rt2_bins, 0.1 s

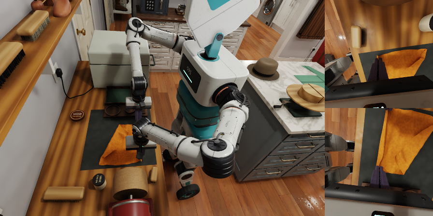R 378 -18 39, 2 10 -99, 99 -16 0, 2. L 414 192 39, -2 -10 -99, 99 -16 0, 3. Base. Camera 529 623 830, -29 -65 -71, -95 30 11

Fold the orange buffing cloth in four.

0 130 127 132 128 128 128 252 131 127 132 128 128 128 244 128 128 128
